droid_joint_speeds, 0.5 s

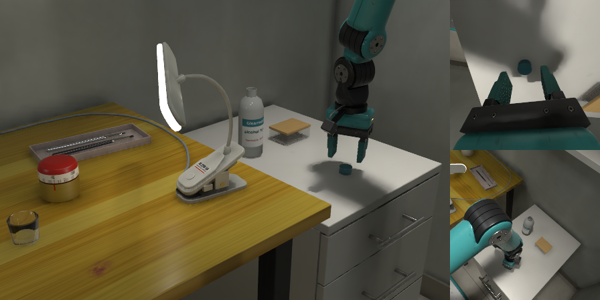R joints 8 57 112 0 11 -121, 631 -159 51, -1 0 -100, 93 38 -1, 54. Torso joints 580. Camera -65 829 588, 68 -61 -41, -67 -75 0

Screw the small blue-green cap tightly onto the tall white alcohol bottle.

[0.00, 0.19, -0.09, 0.00, -0.09, 0.00, 0.42, 0.000]
